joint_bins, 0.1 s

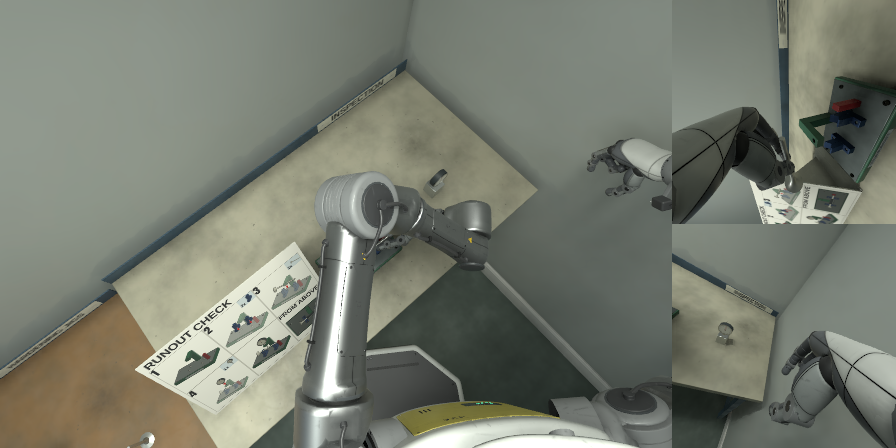R joints 27 81 -1 105 -95 79 -172, 547 -404 332, 0 0 -100, 96 29 0, 29, tips 13 19 133, 16 82 135, 7 47 80, -11 43 71. L joints 109 15 -112 107 101 -107 111, 497 78 189, -43 71 -56, -88 -47 7, 0, tips 17 -42 132, 18 -59 133, 7 -49 68, -11 -46 60. Torso joints 790. Base. Camera 237 192 1118, 33 -2 -94, -11 -99 -2

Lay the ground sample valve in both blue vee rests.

127 128 128 128 127 127 128 71 128 128 128 128 128 128 128 128 128 128 128 128 127 119 121 120 136 131 127 0 128 128 128 128 128 128 128 128 128 128 128 128 130 128 128 128
